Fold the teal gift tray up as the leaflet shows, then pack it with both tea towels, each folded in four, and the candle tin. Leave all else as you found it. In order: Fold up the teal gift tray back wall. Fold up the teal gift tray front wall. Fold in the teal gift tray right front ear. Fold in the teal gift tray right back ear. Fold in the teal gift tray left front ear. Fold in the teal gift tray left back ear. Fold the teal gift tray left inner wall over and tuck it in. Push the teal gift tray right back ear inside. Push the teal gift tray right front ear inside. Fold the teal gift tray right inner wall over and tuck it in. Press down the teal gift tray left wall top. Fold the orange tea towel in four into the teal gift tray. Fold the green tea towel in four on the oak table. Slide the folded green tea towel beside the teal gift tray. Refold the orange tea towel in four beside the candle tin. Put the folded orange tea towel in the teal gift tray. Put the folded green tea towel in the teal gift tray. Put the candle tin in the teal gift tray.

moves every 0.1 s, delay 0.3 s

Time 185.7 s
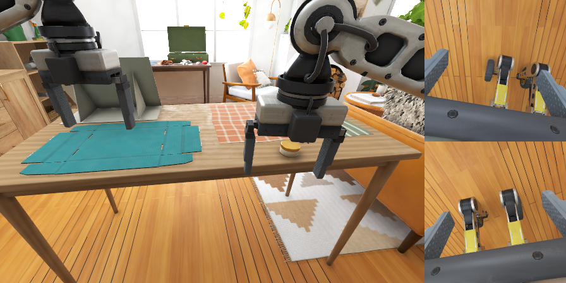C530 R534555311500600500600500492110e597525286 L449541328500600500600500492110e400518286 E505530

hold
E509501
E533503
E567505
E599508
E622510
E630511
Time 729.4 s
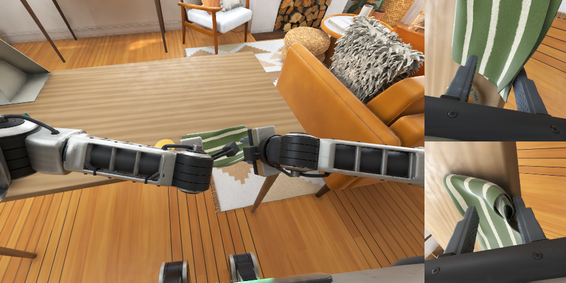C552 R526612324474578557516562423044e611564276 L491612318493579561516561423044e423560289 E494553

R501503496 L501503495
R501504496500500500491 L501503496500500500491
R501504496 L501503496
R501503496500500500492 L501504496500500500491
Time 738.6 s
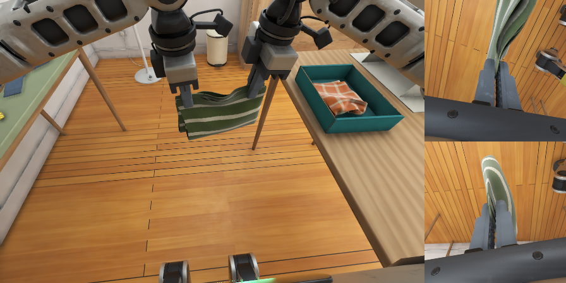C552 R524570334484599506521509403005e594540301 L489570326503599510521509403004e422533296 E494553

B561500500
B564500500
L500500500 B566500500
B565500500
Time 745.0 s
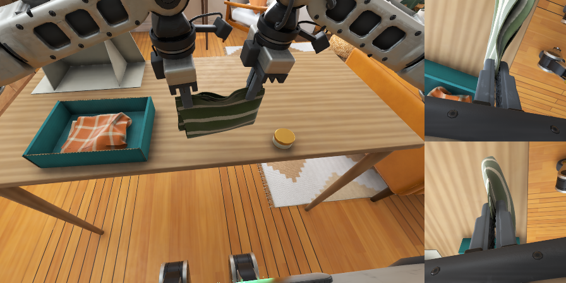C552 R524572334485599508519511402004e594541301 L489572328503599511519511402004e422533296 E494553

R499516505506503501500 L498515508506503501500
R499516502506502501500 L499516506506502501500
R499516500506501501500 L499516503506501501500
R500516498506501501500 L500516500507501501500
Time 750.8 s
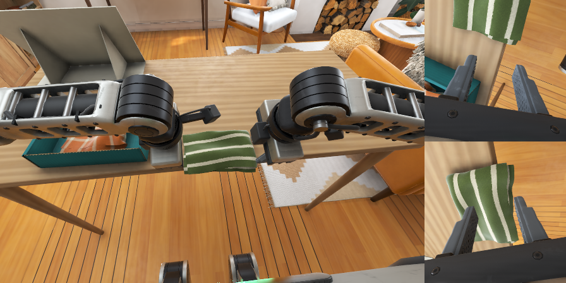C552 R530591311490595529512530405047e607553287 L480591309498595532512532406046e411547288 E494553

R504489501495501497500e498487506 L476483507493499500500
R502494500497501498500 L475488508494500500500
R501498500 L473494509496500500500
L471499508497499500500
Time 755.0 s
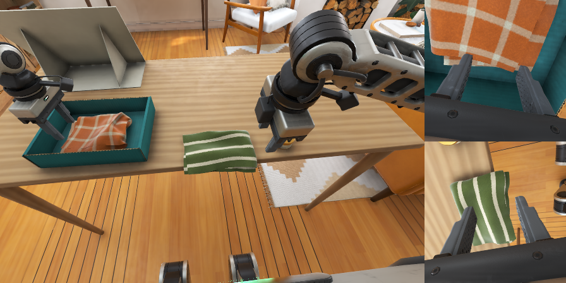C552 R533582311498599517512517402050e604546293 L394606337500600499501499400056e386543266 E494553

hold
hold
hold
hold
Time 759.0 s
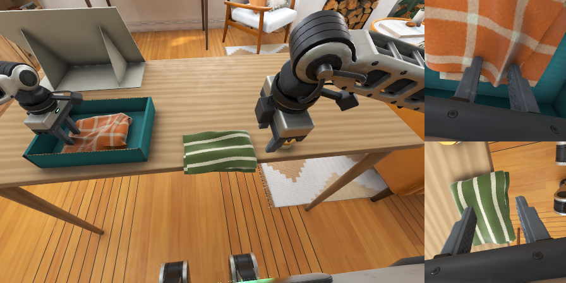C552 R533582312498599517512517402050e603546293 L394615338499600500501500400032e387547267 E494553

hold
L500503500499500500494
hold
hold
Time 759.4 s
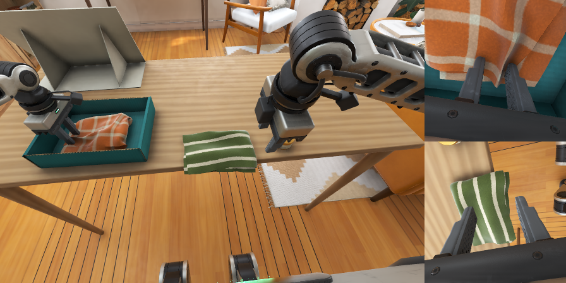C552 R533582311498599517512517402050e603546293 L394615338499600501501501400026e387547267 E494553

hold
L500503499500500500495
hold
hold
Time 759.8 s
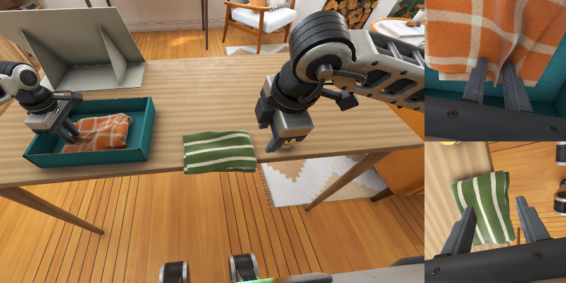C552 R533582312498599517512517402050e603546293 L394615338499600500501500400021e388547267 E494553

hold
L500504500500500499494
hold
L500503500
hold
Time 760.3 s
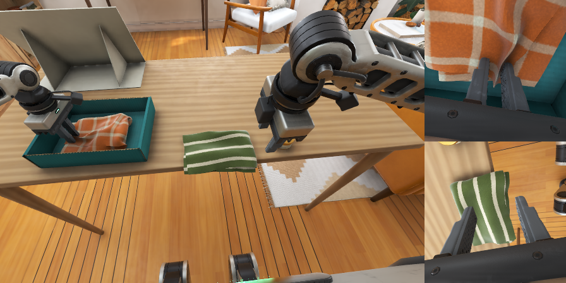C552 R533582311498599517512517402050e603546293 L394615338499600500501500400016e387547267 E494553

L500503500500500500496
hold
L500503500500500500503
hold
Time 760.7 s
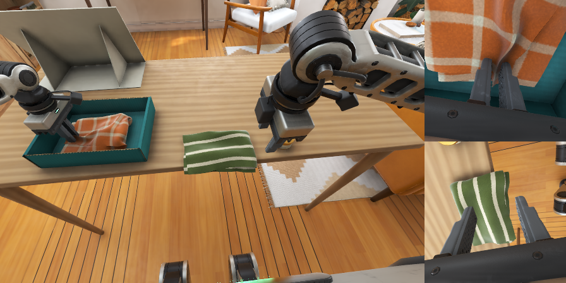C552 R533582312498599517512517402050e603546293 L394615338500600500501500400004e387547267 E494553

L500503500500500500495
hold
hold
hold
hold
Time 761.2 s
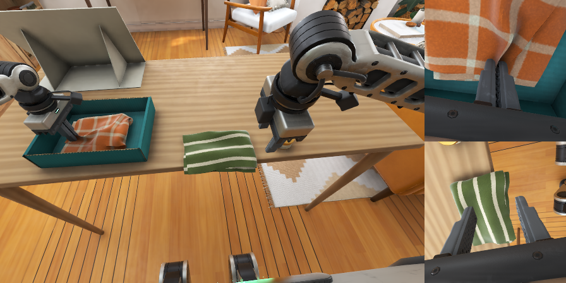C552 R533582312498599517512517402050e603546293 L394615338500600500501500400002e387547267 E494553

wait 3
R499499502500500502504 L500495499
R499499503499499504500 L501486499
R500498504498499506500 L501476500500499500500
R500498505498499508500 L502468500
R499497506498499509500 L502464499499499500500
R499497505497499509504 L502464499499499500500
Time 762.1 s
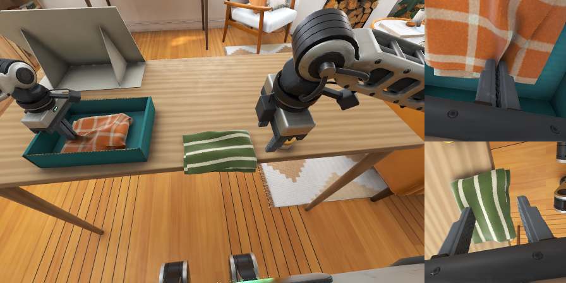C552 R533582312495599516512517402054e605546292 L394613337500600500501500400002e387546266 E494553

R499497505497499509500 L502465499500499500500
R499497506497499509500 L503465499500499500500
R499497506497499509500 L504465499500498500500
R499497506497499509503 L506466499500498500500
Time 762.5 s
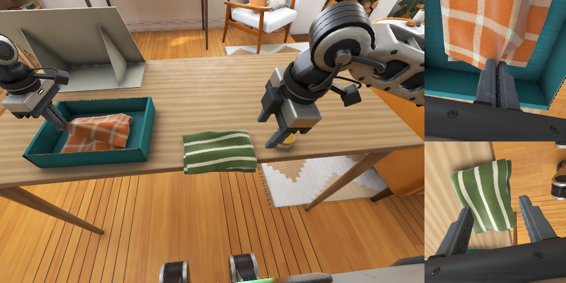C552 R532581314482598513512515402058e609546288 L395598337500600500503500400002e385541266 E494553

R499497505498499509500 L508466498501498500500
R499497505498499509500 L509466498e500487502
R500496506497499509500 L509467498501499500500e500485502
R500497506497499509505 L510467499501498500500
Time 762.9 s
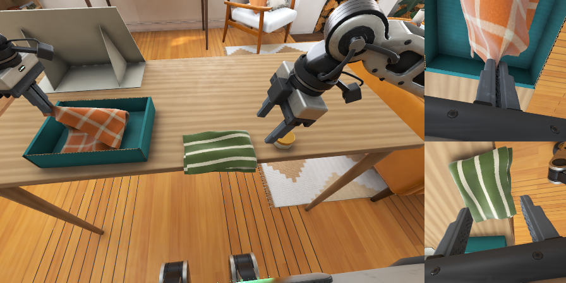C552 R532579317469595508512512401061e613546284 L397583337500600501505501400002e385536266 E494553

R499496506497499509500 L509466499501498500500
R499496506497499509500 L510466498502499500500
R499496506498499509500 L510466498502499500500
R499496506498499509503 L510466499501498500500e504479504
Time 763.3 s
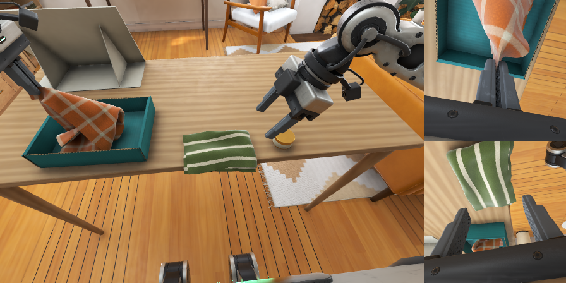C552 R532578319457590503512510401066e615547281 L401568336499600503507503400002e385530266 E494553

R499497506497499509500 L510466499501498500500e504473502
R499497505497499509500 L510466498502498500500e504473501
R498497505498499509500 L510466498e505473499
R498498505498500509503 L510466498501499500500e507471500
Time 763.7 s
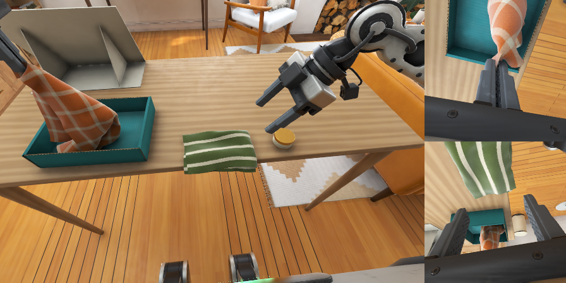C552 R531576322445583499512507401069e617548279 L405553335499600505509505401002e386524268 E494553

R497500505498500509500 L511466498502498500500e507473498
R495500504498499509500 L511467498503499500500e507474497
R494500505498500510500 L512467497503499500500e508473496
R495500505498500509500 L512467497504499500500e508475495
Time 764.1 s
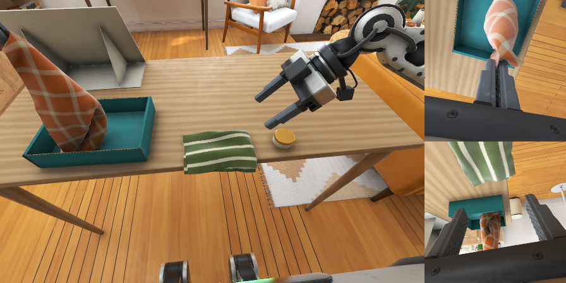C552 R531575324434575496512505401072e617549277 L410538334499600507511507401002e388512268 E494553

R495500504498500509500 L513467497504500501500e510476496
R494500504498500509506 L513467497504500501500e511476496
R494501505498500509500 L514467498504500500500e512476495
R495501505499500509500 L513467498504500500500e513476495
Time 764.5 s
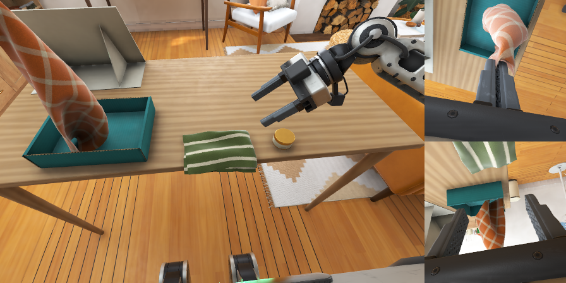C552 R528575326424565493512504401072e617552276 L415523333498599512513512402002e391500266 E494553

R495501504499500510500 L512467497504500501500e513479496
R495500504498500510500 L513467497505500501500e514480496
R495499504498499509500 L514468498505500500500e515482497
R496500505498499509500 L515469498504500500500e517482498
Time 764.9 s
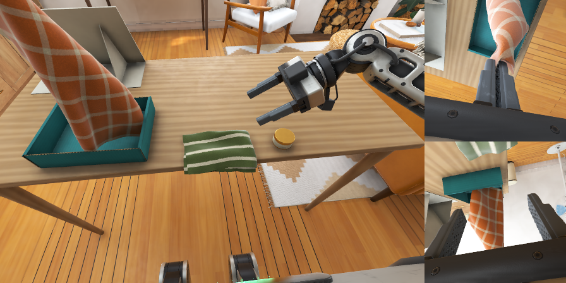C552 R526575328416554491512503401078e615556276 L421509332498598518513518402002e397490264 E494553

R496500505498500509500 L519472498504500501500e517483499
R495500504498500509500 L523476499504500501500e517485500
R495500504499500509500 L527479498504500500500
R496500505498500509504 L528480498504500500500
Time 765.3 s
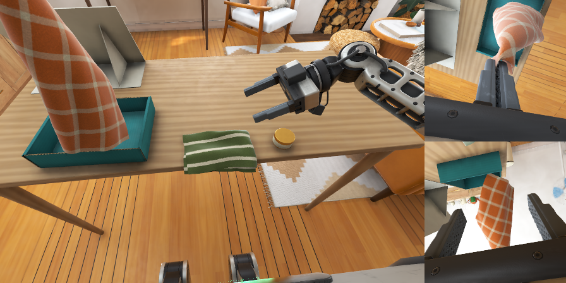C552 R524575330409541489513502401078e613560276 L427495331497597524512524404002e404481263 E494553

R496499505498500509500 L529480498504500501500
R496500504498500509500 L530480499504500501500
R496500505498500509500 L530481499504500500500
R496500505499500509500 L528481499504500500500
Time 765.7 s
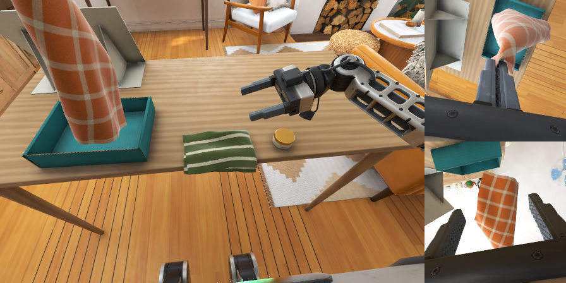C552 R522575332405528488512501401082e610564276 L438485330496595530512530405002e411476263 E494553

R496500503499500508500 L523485499503500500500e521490499
R498500502499500505503 L517489499502500500500
R499500502499500503500 L508494500
R499500501500500501495 L502498500501500500500
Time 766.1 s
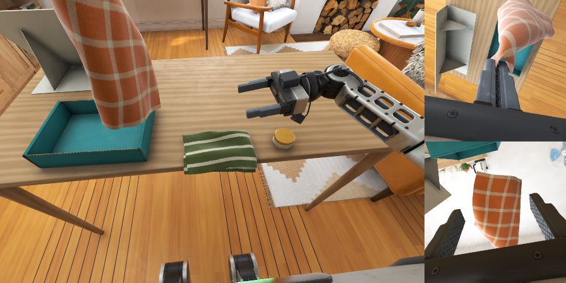C552 R520575334402514488513500401082e606569276 L450477329495594535512535407002e421471265 E494553

hold
hold
hold
hold
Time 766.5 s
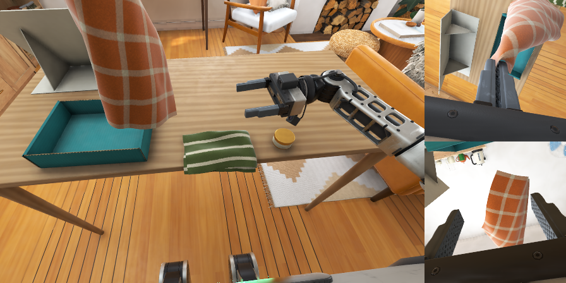C552 R520575335401508487513500401085e605571276 L455474329495593537512537408002e425469264 E494553

hold
hold
hold
hold
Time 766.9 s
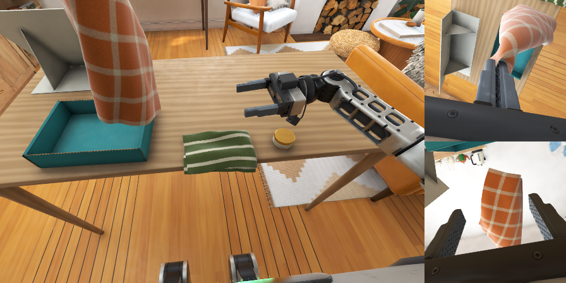C552 R520575335401509487513500401080e605571277 L455474329495593537512537408002e425469264 E494553

hold
hold
hold
hold
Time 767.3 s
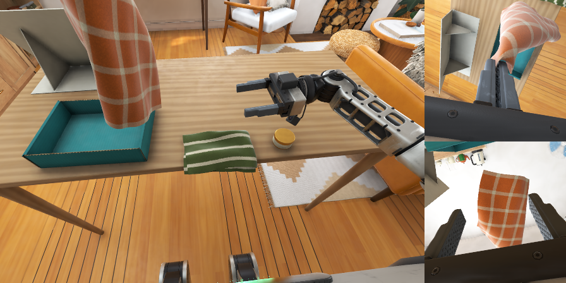C552 R520575335401509487513500401080e605571277 L455474329495593537512537408002e425469264 E494553

hold
hold
hold
hold
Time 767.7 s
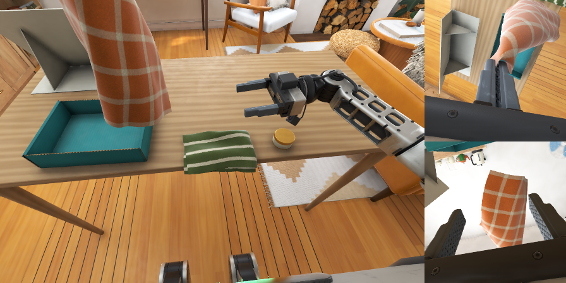C552 R520575335401509487513500401080e605571277 L455474329495593537512537408002e425469264 E494553

hold
hold
hold
hold
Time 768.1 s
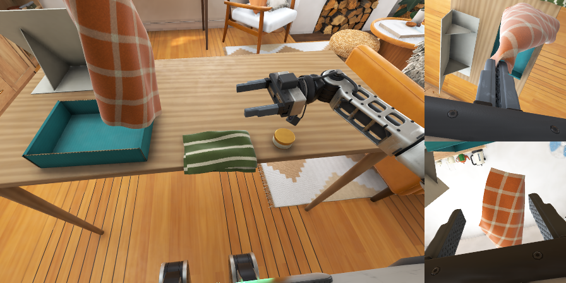C552 R520575335401509487513500401080e605571277 L455474329495593537512537408002e425469264 E494553

hold
hold
hold
hold
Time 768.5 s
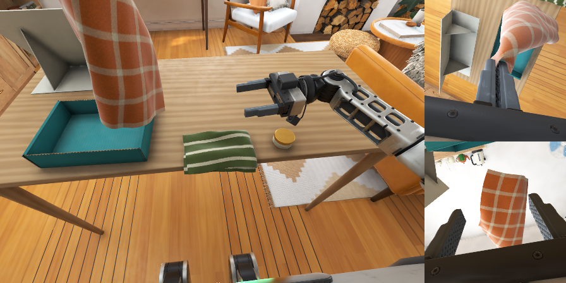C552 R520575335401509487513500401080e605571277 L455474329495593537512537408002e425469264 E494553

hold
hold
hold
hold
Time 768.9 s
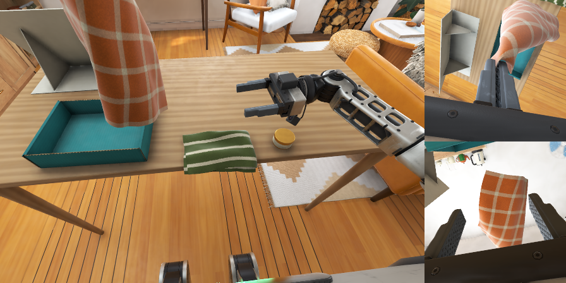C552 R520575335401509487513500401080e605571277 L455474329495593537512537408002e425469264 E494553

hold
hold
hold
hold
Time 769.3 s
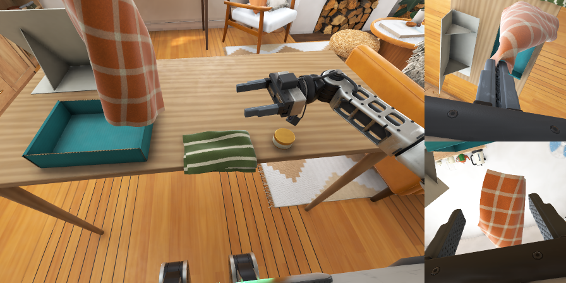C552 R520575335401509487513500401080e605571277 L455474329495593537512537408002e425469264 E494553

hold
hold
hold
hold
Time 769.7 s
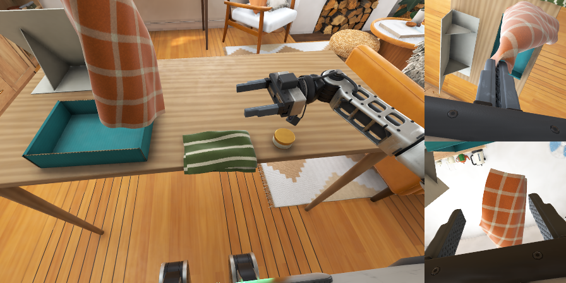C552 R520575335401509487513500401080e605571277 L455474329495593537512537408002e425469264 E494553

hold
hold
hold
hold
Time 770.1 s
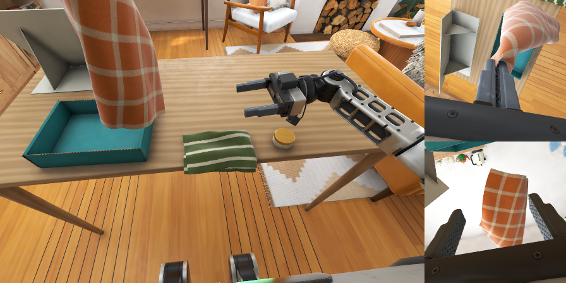C552 R520575335401509487513500401080e605571277 L455474329495593537512537408002e425469264 E494553

hold
hold
hold
hold
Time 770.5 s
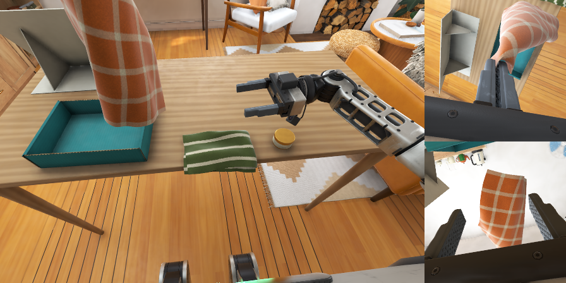C552 R520575335401509487513500401080e605571277 L455474329495593537512537408002e425469264 E494553

hold
hold
hold
hold
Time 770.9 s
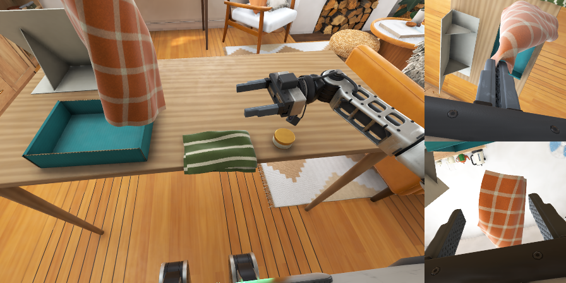C552 R520575335401509487513500401080e605571277 L455474329495593537512537408002e425469264 E494553

hold
hold
hold
hold
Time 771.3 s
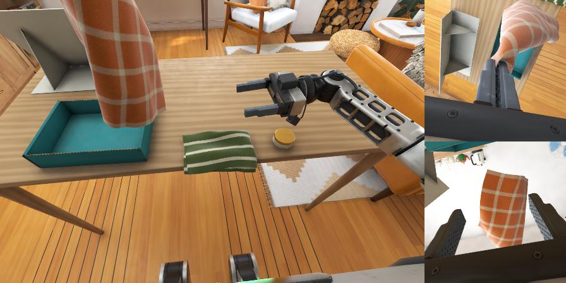C552 R520575335401509487513500401080e605571277 L455474329495593537512537408002e425469264 E494553

hold
hold
hold
hold
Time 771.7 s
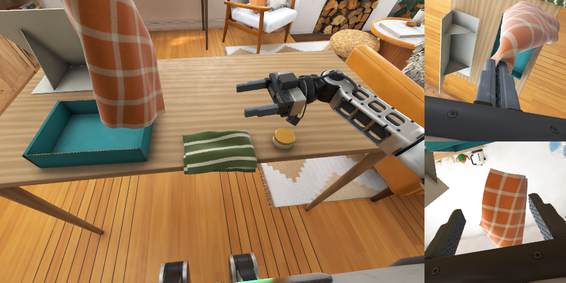C552 R520575335401509487513500401080e605571277 L455474329495593537512537408002e425469264 E494553

R495498504499499502503
R490496508499498504494
R483495512499497507500
R479494515498496508495
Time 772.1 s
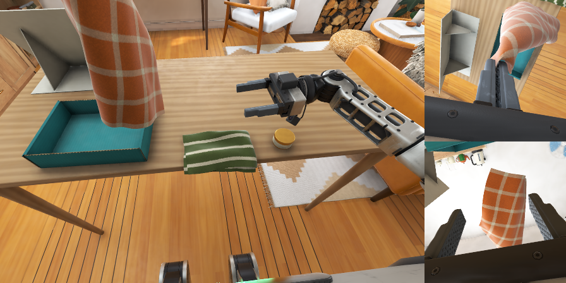C552 R520575335401509487513500401080e605571277 L455474329495593537512537408002e425469264 E494553

R476493517498496509500
R476493518498496509496
R477493518498496509500
R477493518498496509496
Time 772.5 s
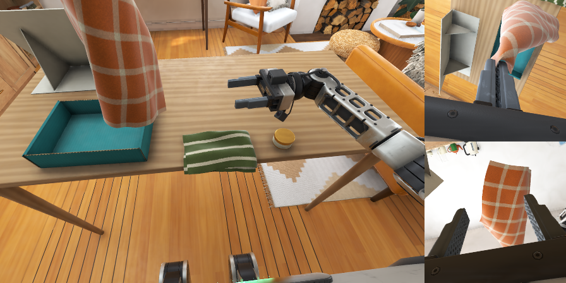C552 R513573340401499483517499401070e596573283 L455474329495593537512537408002e425469264 E494553

R477493518498497509500
R477493517498497509500
R482495514499497508500
R487496510499498505500
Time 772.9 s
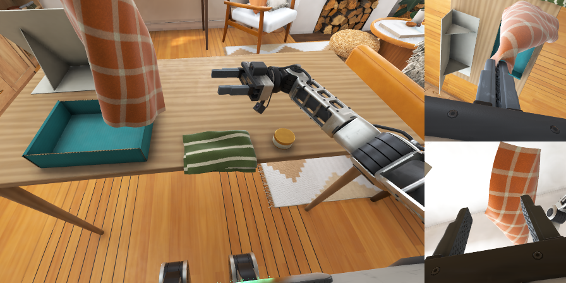C552 R503570348404485477524499403062e580573293 L455474329495593537512537408002e425469264 E494553

R493498505
R498500502500500501503
hold
R500500500
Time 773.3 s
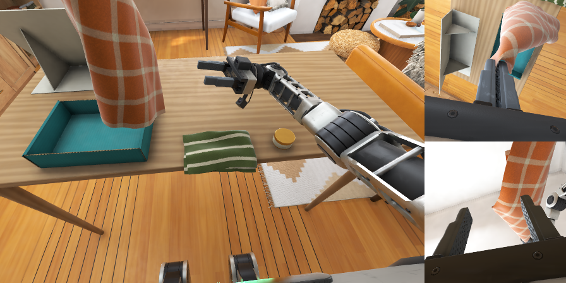C552 R495567354407474473528500404062e564568300 L455474329495593537512537408002e425469264 E494553

R500500500500500500495
hold
R500500500
hold
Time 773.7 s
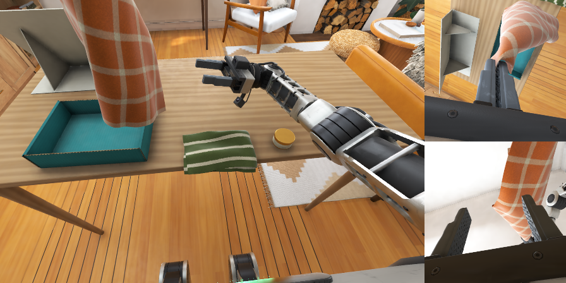C552 R494567354408473473528500404065e562567301 L455474329495593537512537408002e425469264 E494553

hold
L500500500500503501500
L500500500500506502500
L499499500500509504500
L499499501499511505500
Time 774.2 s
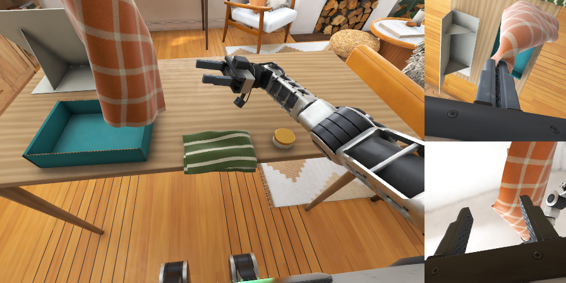C552 R495567354408473473528500404060e562567301 L455474329495593537512537408002e425469264 E494553

L500500501499513505500
L501500500499513505500
L500500499500513505500
L500500500500513505500
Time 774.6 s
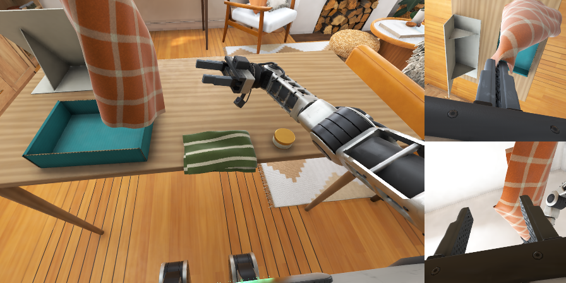C552 R495567354408473473528500404060e562567301 L455473329495593537498537407002e425469265 E494553

L500500500499513505500
L500499500499513506500
L500499500500513506500e501498498
L500500500500512505500
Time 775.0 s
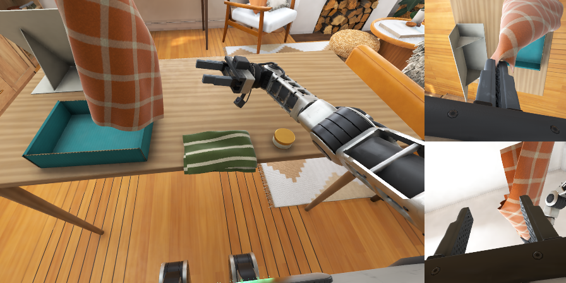C552 R495567354408473473528500404060e562567301 L455473329495593537477535409002e425470265 E494553

L500500500499512505500
L500500500499513505500
L500500500499513505500
L499500500499513505500
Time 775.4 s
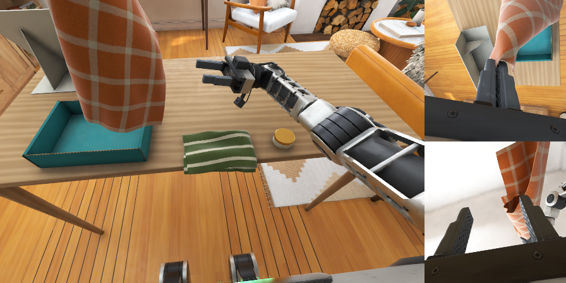C552 R495567354408473473528500404060e562567301 L455473329495593537458532415002e425470265 E494553

L500500500499513505500
L501500500500513505500
L500500500500513505500
L500500500499513505500e501497496
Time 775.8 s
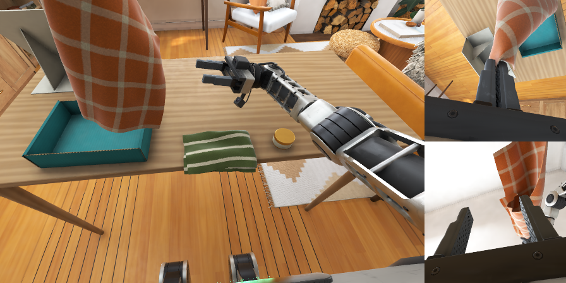C552 R495567354408473473528500404060e562567301 L455473329495593537440526425002e425470266 E494553

L500500500499512505500
L501499500500512505500e501497496
L500500500500513505500
L500500500499513505500
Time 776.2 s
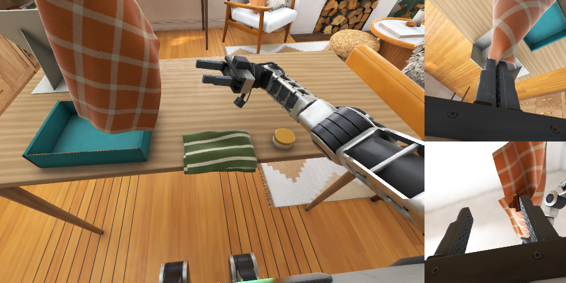C552 R495567354408473473528500404060e562567301 L455473329495593537424521438002e425470266 E494553

L500500500499513505500
L500500500499513505500
L500500500499513505500
L500500500500513505500
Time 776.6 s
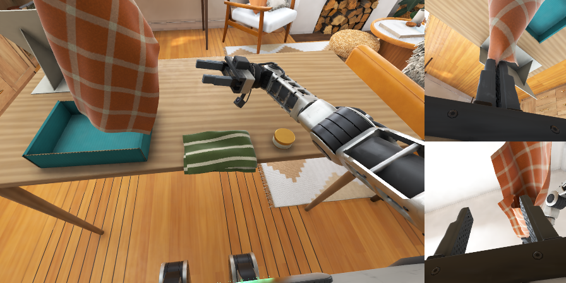C552 R495567354408473473528500404060e562567301 L455473329495593537413514453002e425470265 E494553

L500500500500513506500
L500500500499512505500
L500500500499510504500
L500500500500507503500
